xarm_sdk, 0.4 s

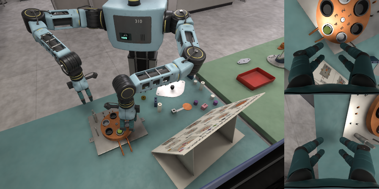R 424 -196 959, 0 0 -100, 74 67 0, 38, tips 18 -27 131, 19 27 131, -19 28 131, -19 -27 131. L 543 71 965, 1 0 -100, -100 -9 -1, 40, tips 19 28 130, 19 -28 131, -19 -27 131, -19 27 131. Base. Camera 911 220 1555, -67 -16 -72, -20 98 -3
right.set_servo_cartesian([423.9, -196.2, 959.3, 180.0, -0.3, 131.9])
right.set_gripper_position(292)
right.move_thumb(18.4, -27.3, 131.2)
right.move_index(18.6, 27.4, 130.8)
right.move_middle(-18.6, 27.5, 130.9)
right.move_ring(-18.6, -27.5, 131.2)
left.set_servo_cartesian([543.4, 71.2, 964.5, -179.6, 0.1, -85.1])
left.set_gripper_position(301)
left.move_thumb(18.9, 28.3, 130.5)
left.move_index(18.6, -27.5, 131.2)
left.move_middle(-18.6, -27.1, 130.8)
left.move_ring(-18.6, 27.1, 130.9)
base.move(0.0, 0.0, 0.0)

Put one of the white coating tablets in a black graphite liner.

right.set_servo_cartesian([423.7, -195.1, 959.7, 180.1, -0.1, 131.9])
right.set_gripper_position(294)
right.move_index(18.6, 28.2, 131.2)
right.move_middle(-18.6, 27.8, 130.9)
right.move_ring(-18.6, -27.3, 131.2)
left.set_servo_cartesian([483.9, 167.7, 988.5, -179.8, -0.1, -59.6])
left.set_gripper_position(309)
left.move_thumb(18.9, 28.3, 131.5)
left.move_index(18.6, -28.5, 131.2)
left.move_middle(-18.6, -27.9, 130.9)
left.move_ring(-18.6, 27.3, 131.0)
base.move(-0.1, -0.1, 0.0)
